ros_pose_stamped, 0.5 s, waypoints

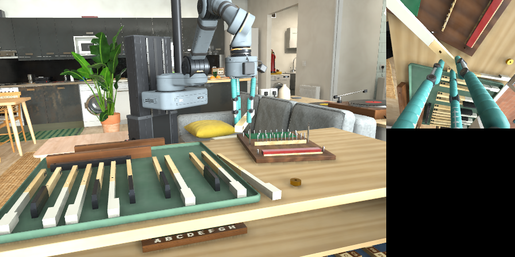R 584 -145 129, 0 0 -100, 89 45 0, 34. Base. Camera 1138 -908 303, -70 68 -21, 70 71 -4
pose: {position: {x: 0.5844, y: -0.1450, z: 0.1292}, orientation: {x: 0.523, y: 0.853, z: 0.002, w: 0.000}}
gripper: {position: 0.0336}
base: {forward: 0.0000, left: 0.0000, turn_left: 0.000}

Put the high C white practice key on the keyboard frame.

pose: {position: {x: 0.6102, y: -0.0902, z: 0.1249}, orientation: {x: 0.376, y: 0.927, z: 0.001, w: -0.002}}
gripper: {position: 0.0257}
